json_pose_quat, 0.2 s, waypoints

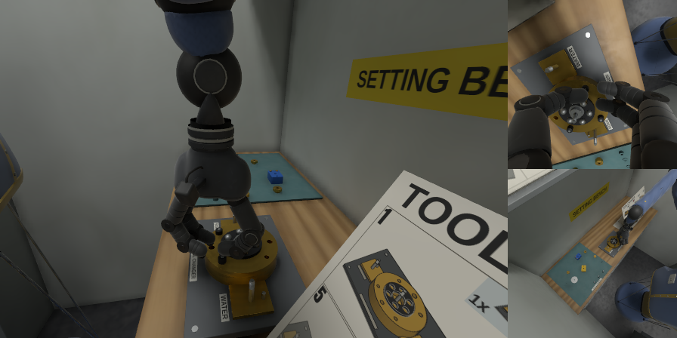R 502 -366 65, 1 0 -100, -68 73 -1, 12, tips 0 -18 159, 15 16 160, -15 16 160. Camera 394 -649 328, 49 79 -37, 86 -51 5
{"arm": {"position": [0.502, -0.366, 0.065], "rotation": [0.002, -0.368, 0.930, -0.002], "gripper": 0.012, "thumb": [0.000, -0.018, 0.159], "index": [0.015, 0.016, 0.160], "middle": [-0.015, 0.016, 0.160]}}

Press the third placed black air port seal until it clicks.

{"arm": {"position": [0.502, -0.364, 0.056], "rotation": [0.002, -0.368, 0.930, 0.000], "thumb": [0.000, -0.019, 0.159]}}
